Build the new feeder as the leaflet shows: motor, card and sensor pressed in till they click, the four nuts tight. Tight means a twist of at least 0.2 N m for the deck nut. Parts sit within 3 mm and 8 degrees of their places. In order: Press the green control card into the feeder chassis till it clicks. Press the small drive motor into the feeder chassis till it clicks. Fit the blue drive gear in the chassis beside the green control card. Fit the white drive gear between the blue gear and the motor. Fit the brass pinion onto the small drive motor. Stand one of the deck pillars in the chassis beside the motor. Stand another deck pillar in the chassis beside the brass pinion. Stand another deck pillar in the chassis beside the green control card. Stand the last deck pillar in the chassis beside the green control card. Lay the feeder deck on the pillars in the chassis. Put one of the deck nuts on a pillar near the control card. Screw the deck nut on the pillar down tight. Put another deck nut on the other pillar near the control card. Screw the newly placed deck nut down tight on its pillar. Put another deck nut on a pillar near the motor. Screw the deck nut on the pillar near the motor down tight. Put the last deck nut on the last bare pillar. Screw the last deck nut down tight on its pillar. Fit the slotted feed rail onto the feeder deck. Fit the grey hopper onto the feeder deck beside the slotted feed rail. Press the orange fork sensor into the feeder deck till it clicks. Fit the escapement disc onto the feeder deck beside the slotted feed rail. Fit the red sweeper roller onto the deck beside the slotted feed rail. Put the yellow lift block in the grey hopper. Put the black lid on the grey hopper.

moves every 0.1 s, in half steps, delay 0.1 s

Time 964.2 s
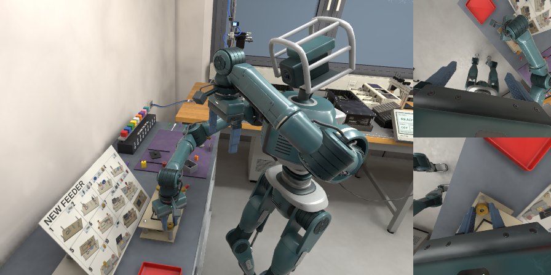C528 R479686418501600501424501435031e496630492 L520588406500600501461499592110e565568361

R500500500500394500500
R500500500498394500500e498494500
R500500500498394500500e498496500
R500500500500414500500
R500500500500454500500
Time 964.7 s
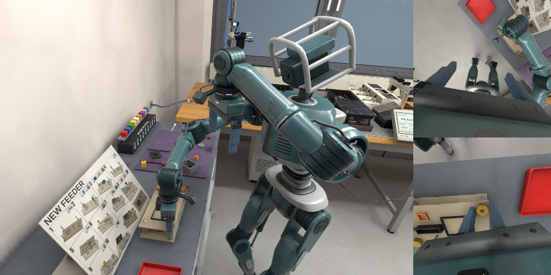C528 R479686419501600501511501401031e495628492 L520588406500600501461499592110e565568361

hold
hold
R500500500500500500487
hold
hold
hold
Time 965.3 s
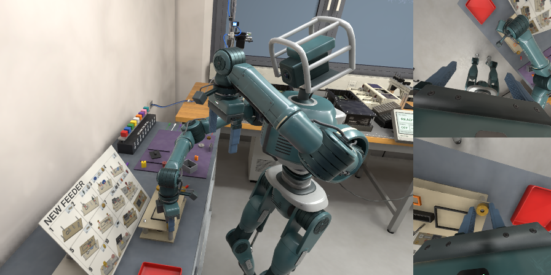C528 R479686419501600501531501405031e495627492 L520588406500600501461499592110e565568361

hold
hold
hold
hold
R500500500500520500500
R500500500500562500500
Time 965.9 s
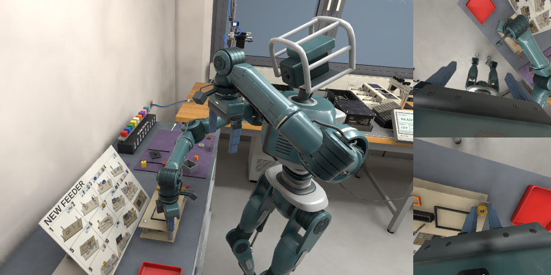C528 R479686419501600501531501405023e495627492 L520588406500600501461499592110e565568361

R500500500502592500500
R500500500502604500500
R500500500500606500500
R500500500500606500500
R500500500502606500500e508518498
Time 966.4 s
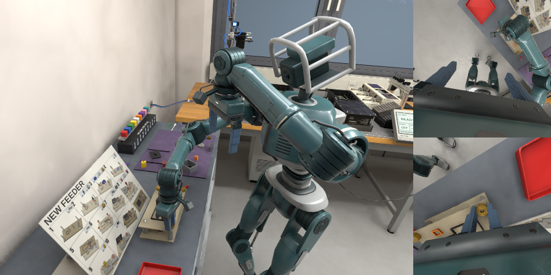C528 R479686418501600501455501411023e495629492 L520588406500600501461499592110e565568361

R500500502502604500500e508520498
R500500502502604500500e508516498
R500500502502606500500
R500500500502604500500
R500500500500606498500
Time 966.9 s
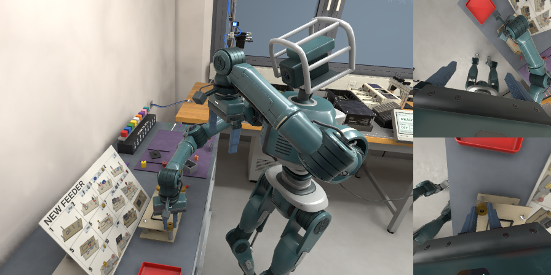C528 R478686418502600500402502479023e497633491 L520588406500600501461499592110e565568361

R500500502500606500500
R500500502502606500500
R500500502502606498500e513518493
R500500500502604500500e515520493
R500500500500584500515
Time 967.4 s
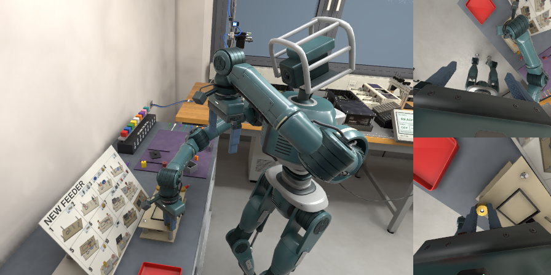C528 R477686418502600498435502576023e500637490 L520588406500600501461499592110e565568361

R500500500500544500508
hold
hold
R502500500500480500500
R502500500500438500500
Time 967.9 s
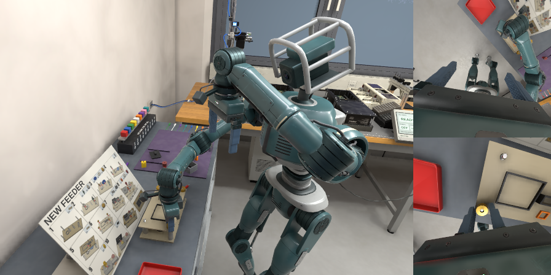C528 R477687418501600498470502595031e501639490 L520588406500600501461499592110e565568361

R500500500500406500500
R498500500498396500500
R500498500498394500500
R500498500500394500500
R500500500500396500500
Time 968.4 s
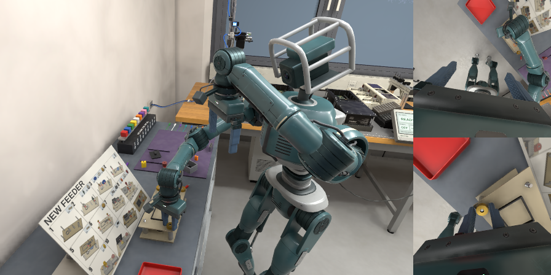C528 R478686418502600499411502545031e498635491 L520588406500600501461499592110e565568361

R500500500498396500500e496492503
R500500500498394500500e496492503
R500500500500396500500e494488501
R498500500500396500500e492488502
R500500500500396500500e494488503
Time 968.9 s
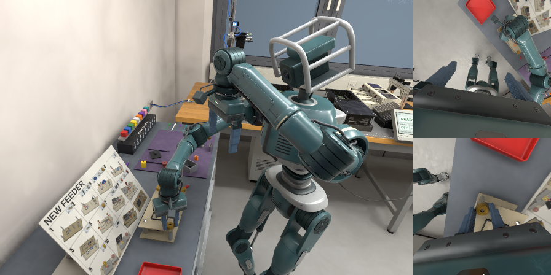C528 R479686418502600500413502451031e496631491 L520589406500600501460499592110e565568361

R500500502500394500500
R500498500498394500500
R500500500500394500500
R500500500500394500500
R502500500500414500500
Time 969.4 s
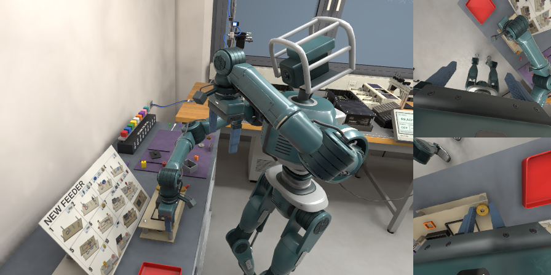C528 R479686419500600501492501400031e495628492 L520588406500600501461499592110e565568361

R500500500500454500500
hold
hold
R500500500500500500487
hold
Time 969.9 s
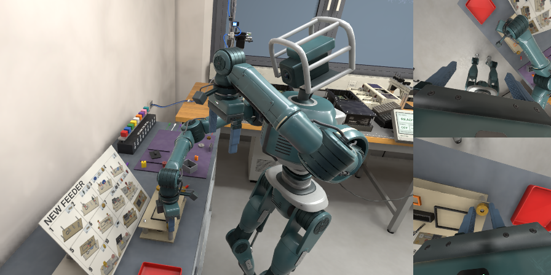C528 R479686419500600501531501405031e494626492 L520588406500600501461499592110e565568361

hold
hold
R500500500500520500500
R500500500500562500500
R500500500500594500500e506516501
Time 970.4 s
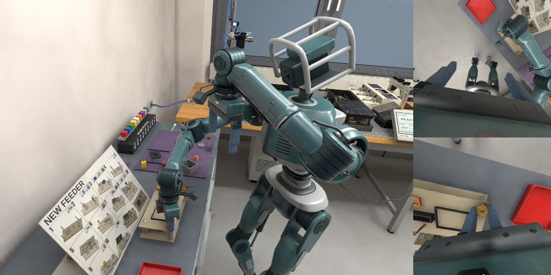C528 R479686419500600501530501405024e494626492 L520588406500600501461499592110e565568361

R500500500500604500500
R500500500500606500500
R500500500500606498500
R500500500500606498500
R500500500502604500500
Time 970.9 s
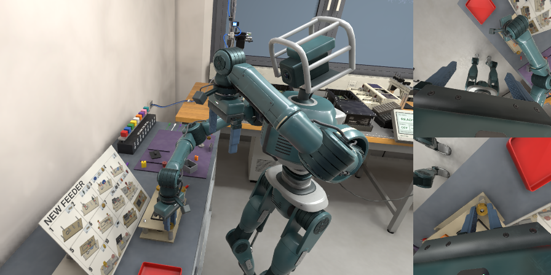C528 R479686418502600500438501422024e496630492 L520588406500600501461499592110e565568361

R500500502502606500500
R500500502500606500500e508518498
R500500502500606500500e510520498
R500500500502606500500e509518496
R500500500502604498500e509516494
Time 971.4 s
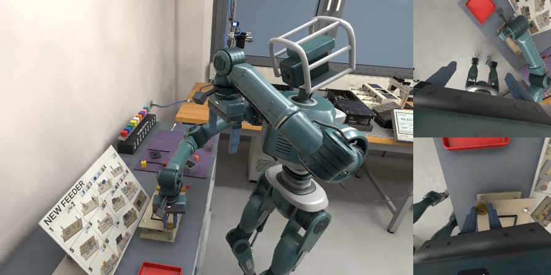C528 R478686418502600499400502508023e498634491 L520588406500600501461499592110e565568361

R500502500500604500500
R500502500500606500500
R500502500500606500500
R500502500502586500500
R500502500500546500500
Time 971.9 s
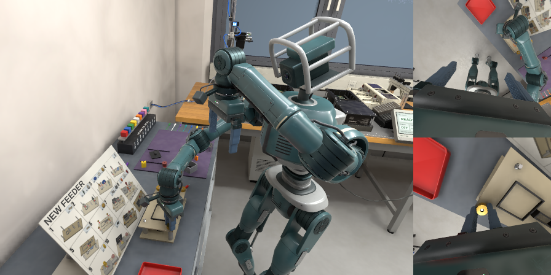C528 R478687418501600498451502587023e500638490 L520588406500600501461499592110e565568361

hold
hold
R500500500500500500514
R500500500500500500508
R500500500
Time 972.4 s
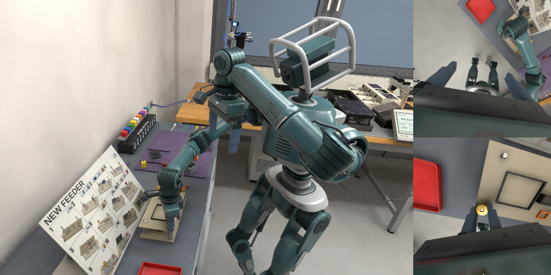C528 R477687418501600498470502595026e500638490 L520588406500600501461499592110e565568361

hold
R500500500500494498500
R500500500500460500500
R500500500500420500500
R500500500500400500500
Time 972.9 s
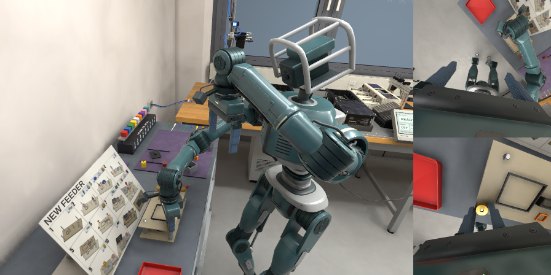C528 R478687418501600498458502591031e500638490 L520588406500600501461499592110e565568361

R498500500498394500500e493488503
R500498500498394500500e494490503
R502500500500394500500e492488502
R500500498500394500500e492486502
R498500500498396500500
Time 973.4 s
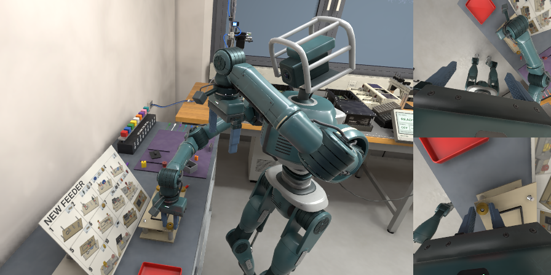C528 R478687418502600500402502517031e498634491 L520589406500600501460499592110e565568361

R500500500498396500500
R500500500500394500500
R500500500500396500500
R500500500498394500500
R500498500498394500500
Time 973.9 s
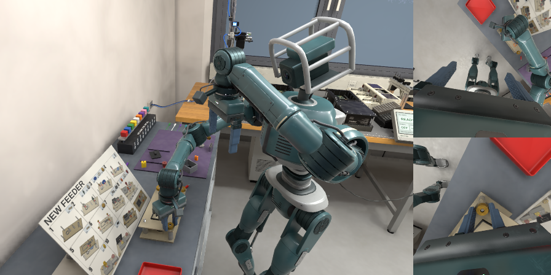C528 R479687418502600501431502428031e496630492 L520588406500600501461499592110e565568361

R500498500500396500500
R500500500500396500500
R500502500500400500500e500496500
R500500500500434500500
R500500500500474500500
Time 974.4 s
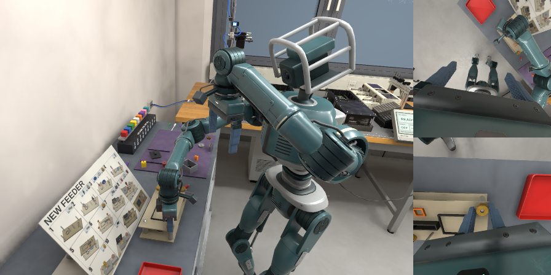C528 R479687419500600501520501402031e494627492 L520588406500600501461499592110e565568361

hold
R500500500500500500487
hold
hold
hold
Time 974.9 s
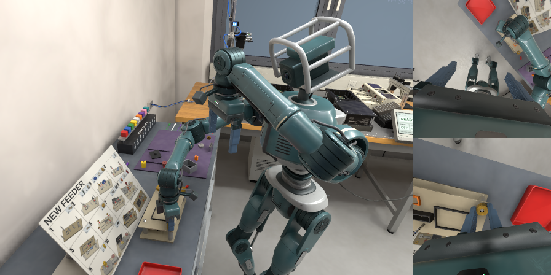C528 R479687419500600501531501405023e494627492 L520588406500600501461499592110e565568361

R500500500500506500500
R500500500500540500500
R500500500500580500500
R500500500500600500500
R500500500502606500500
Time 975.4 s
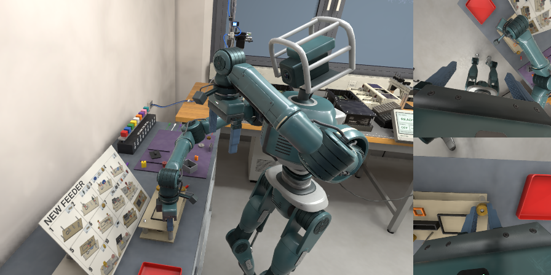C528 R479687419500600501502501400023e495628492 L520588406500600501461499592110e565568361

R500500500502606498500
R500500500500606500500
R500500500500606500500e508518498
R500500500502604500500e510520498
R500500500502604500500
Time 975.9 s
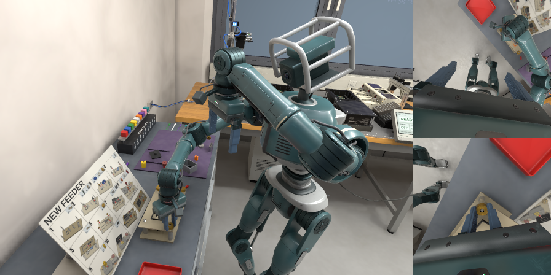C528 R479687418502600500418502443023e496631492 L520588406500600501461499592110e565568361

R500500500500606500500
R500500500500606500500
R500500500500604498500
R500500502500606498500
R500500502502608500500
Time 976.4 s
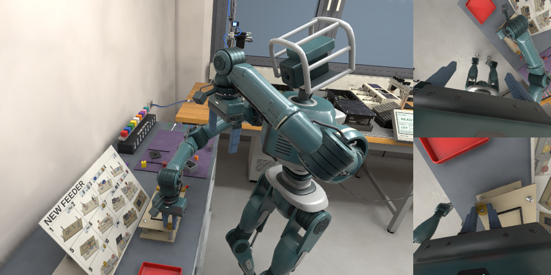C528 R478687417502600499407502536023e498634491 L520588406500600501461499592110e565568361

R500500500502606500500e515518493
R500500500502602500514
R500500500500564500508
R500500500500526500500
hold
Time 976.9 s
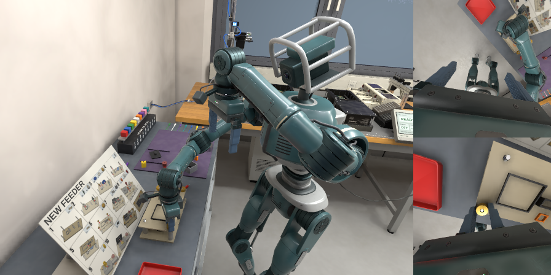C528 R477687418501600498465502594028e501638490 L520588406500600501461499592110e565568361

R500500500500494500500
R502500500500460500500
R500500500500420500500
R498500500500398500500
R500500500500396500500
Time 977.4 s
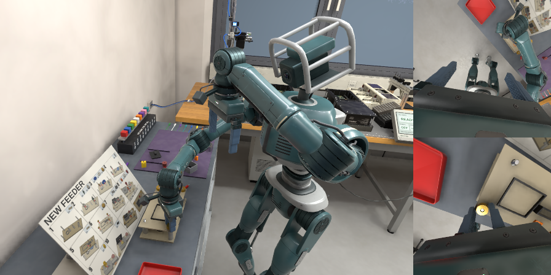C528 R478687418501600498451502587031e500637490 L520588406500600501461499592110e565568361

R502498500498394500500
R502500500498394500500e493492503
R500500500500396500500e494492501
R500500500500396500500e494488501
R498500500500396500500e494486503
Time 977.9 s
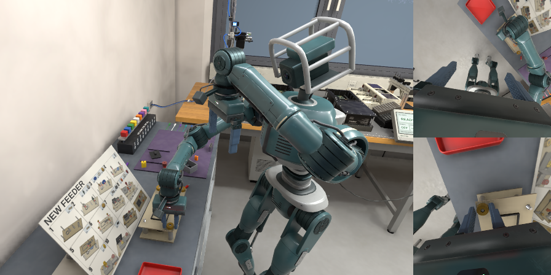C528 R479687418502600500400502498031e497633491 L520589406500600501461499592110e565568361

R500500500498394500500
R500500500500394498500
R500500500500394500500
R500500500498396500500
R500500502498394500500
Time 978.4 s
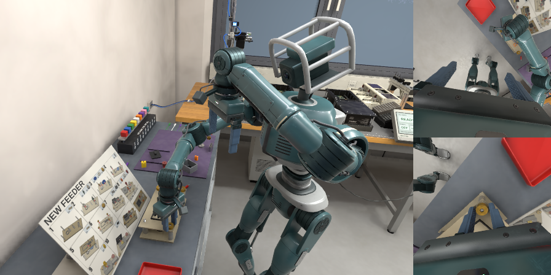C528 R479687418501600501446502416031e495629491 L520588406500600501461499592110e565568361

R500498500500396500500
R500500500500400500500
R500500500500434500500
R500500500500476500500
R500500500500496500500
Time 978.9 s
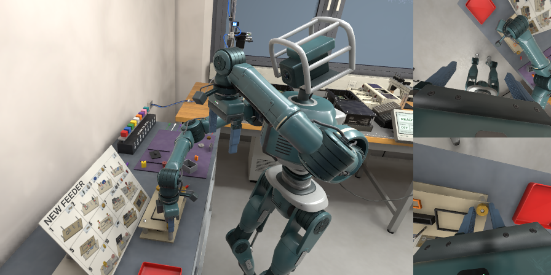C528 R479687419500600501529501404031e494626492 L520588406500600501461499592110e565568361

R500500500500500500487
hold
hold
hold
R500500500500506500500
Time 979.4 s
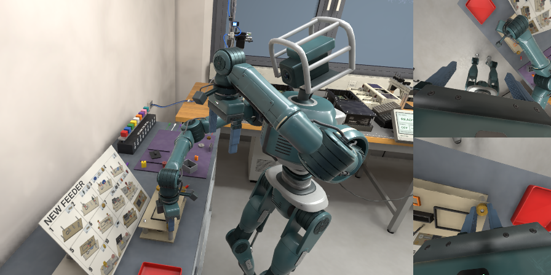C528 R479687419500600501531501405024e494626492 L520588406500600501461499592110e565568361

R500500500500540500500e504510499
R500500500500580500500e506516499
R500500500500600500500
R500500500502604500500
R500500500502604500500
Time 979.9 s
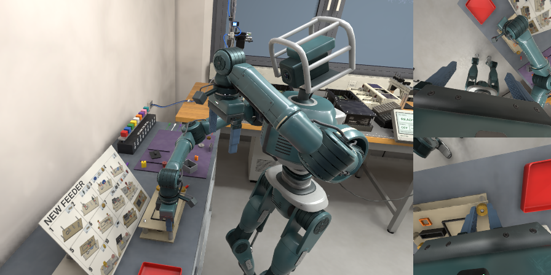C528 R479687419501600501482501402024e495628492 L520588406500600501461499592110e565568361

R500500500500604500500
R500500500500604500500
R500500500500606500500
R500500502500606500500e508518498
R500500502500606498500e510520498
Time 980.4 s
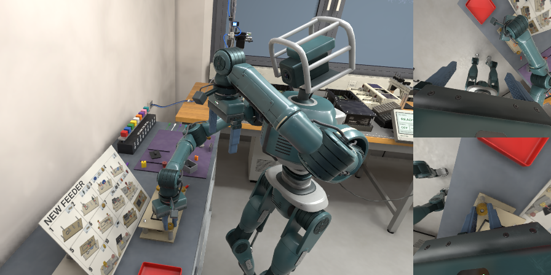C528 R479687418502600500409502460023e496631491 L520588406500600501461499592110e565568361

R500500502502606498500e507516497
R500500500502604500500e507514497
R500500500502604500500e509516496
R500500500500604500500
R500500500500606500500
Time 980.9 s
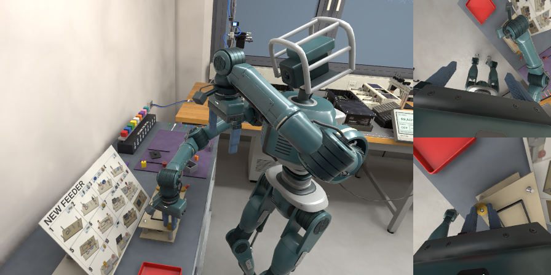C528 R478687418502600499416502553023e499636491 L520588406500600501461499592110e565568361

R500500500502600500500
R500500500502566500500
R500500500500526500500
hold
hold
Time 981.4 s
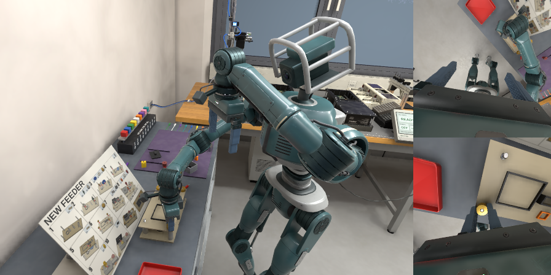C528 R477687418501600498469502595023e500638490 L520588406500600501461499592110e565568361

R500500500500500500515
R500500500500500500508
hold
hold
R500500500500496500500
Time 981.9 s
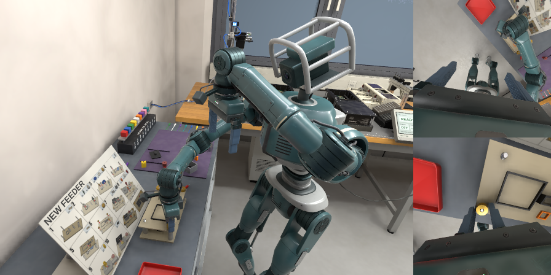C528 R477687418501600498469502595031e500638490 L520588406500600501461499592110e565568361

R500500500500460500500
R498500500500420500500
R500500500498398500500
R500500500498396500500
R502500500500394500500e494490503
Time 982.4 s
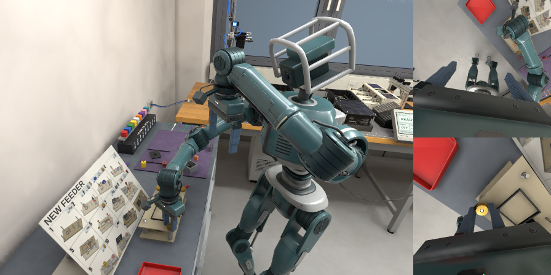C528 R478687418502600499421502562031e499636491 L520588406500600501461499592110e565568361

R500500500500396500500e496490501
R500500500498396500500e494488503
R498500500498394500500e493486503
R500500500500394500500
R500500500500394500500
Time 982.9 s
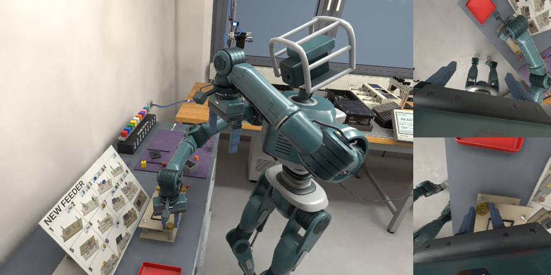C528 R479687418502600500405502469031e497632491 L520589406500600501461499592110e565568361

R500498500498394500500
R500500500498394500500
R500500500500396500500
R500500500500396500500
R500498498500396500500
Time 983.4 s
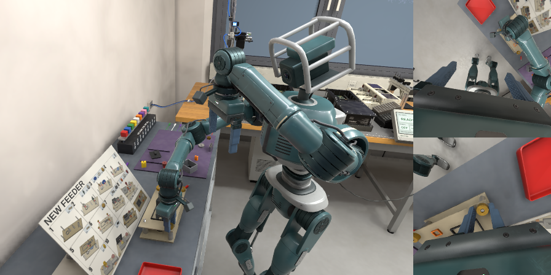C528 R479687419501600501473501404031e495628492 L520588406500600501461499592110e565568361

R500500500500400500500e498496500
R500500500500434500500
R500500500500476500500
R500500500
R500500500500500500487
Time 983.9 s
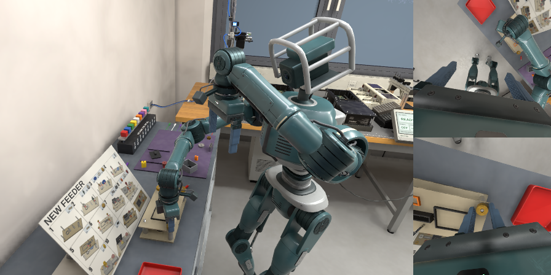C528 R479687419500600501531501405031e494627492 L520588406500600501461499592110e565568361

hold
hold
hold
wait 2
R500500500500536500500
R500500500500570500500
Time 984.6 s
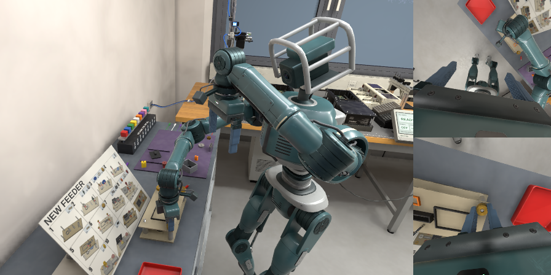C528 R479687419500600501531501405023e494627492 L520588406500600501461499592110e565568361

R500500500500582500500
R500500500500582500500
R500500500500584500500
R500500500500584500500
R500500502500584500500
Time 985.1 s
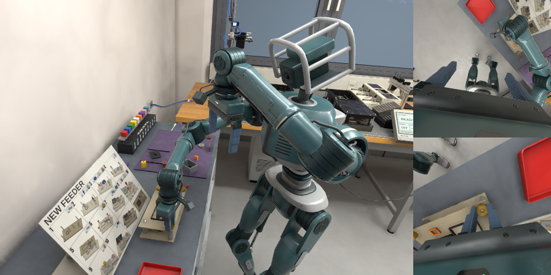C528 R479687418501600501460501408023e495629492 L520588406500600501461499592110e565568361

R500500502502582500500e508514498
R500500502502584498500
R500500502500584498500
R500500500500586500500
R500500502502586500500
